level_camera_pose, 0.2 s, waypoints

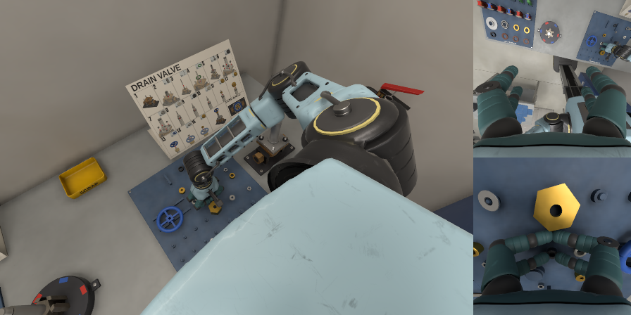R -100 728 289, 0 100 0, -77 0 -64, 0, tips 19 -6 109, 19 7 109, -19 12 109, -19 -12 109. L -417 87 -50, 0 100 0, 61 0 79, 100, tips 19 58 131, 19 -58 131, -19 -58 131, -19 58 131. Base. Head -52 58. Camera 727, 0 85 53, 100 0 0
R475682322500600500423500436000t500500500i500500500m500500500r500500500 L396522237500600500561500579100t500500500i500500500m500500500r500500500 B500500500 E500500

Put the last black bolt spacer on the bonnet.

R475678322500600500423500436000t500501500i500498499m500496499r500505498 L396522238500600500561500579100 E503499
